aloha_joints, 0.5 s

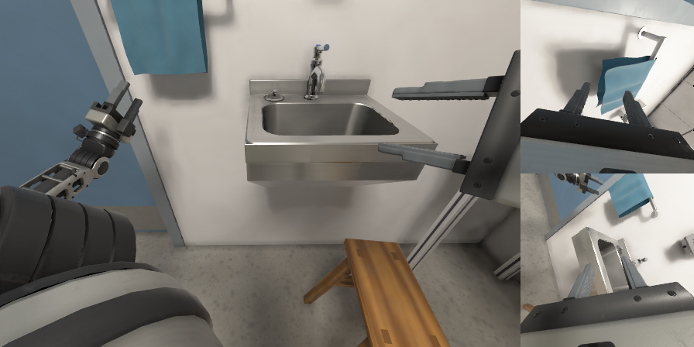R joints 130 32 -113 121 -38 -1 -95, 374 104 980, 21 95 -25, 34 17 92, 50. L joints 126 135 -118 90 46 36 -82, 266 711 913, 76 36 54, -36 -46 81, 60. Torso joints 184. Head 44 36. Camera 102 61 1073, 57 56 -59, 70 -71 0
[2.197, 2.364, -2.061, 1.579, 0.804, 0.631, -1.438, 0.54, 2.269, 0.553, -1.973, 2.111, -0.670, -0.026, -1.651, 0.46, 0.184, 0.777, 0.637]

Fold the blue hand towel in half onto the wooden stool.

[2.306, 2.294, -2.092, 1.520, 0.839, 0.613, -1.467, 0.54, 2.269, 0.553, -1.973, 2.111, -0.670, -0.025, -1.651, 0.46, 0.184, 0.777, 0.637]
